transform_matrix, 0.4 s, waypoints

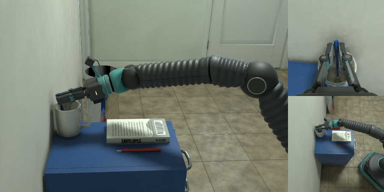R 807 389 125, 59 76 -26, 79 -61 0, 11. Camera -9 985 610, 57 -70 -43, -77 -64 3
matrix: 0.155 0.789 0.595 0.807 0.203 -0.614 0.763 0.389 0.967 0.002 -0.255 0.125; gripper: 0.011

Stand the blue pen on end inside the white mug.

matrix: 0.155 0.789 0.595 0.807 0.203 -0.614 0.763 0.389 0.967 0.002 -0.255 0.122; gripper: 0.006
